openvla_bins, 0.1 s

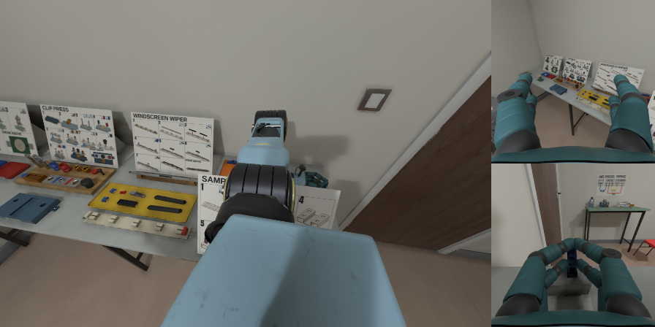R 339 90 715, 99 15 -7, -15 69 -71, 0, tips 19 -4 130, 19 6 130, -19 11 131, -19 -14 131. L -421 192 -22, -48 -56 68, 88 -28 38, 112, tips 19 66 131, 19 -66 131, -19 -66 131, -19 66 131. Base. Head -80 44. Camera 640, 0 -72 -70

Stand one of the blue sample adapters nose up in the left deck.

128 129 129 128 129 128 0 128 128 128 128 128 128 128 128 128 128 128 128 128 128 128 128 128 128 255 128 128 128 128 128 128 128 128 128 128 128 128 128 128 128 128 128
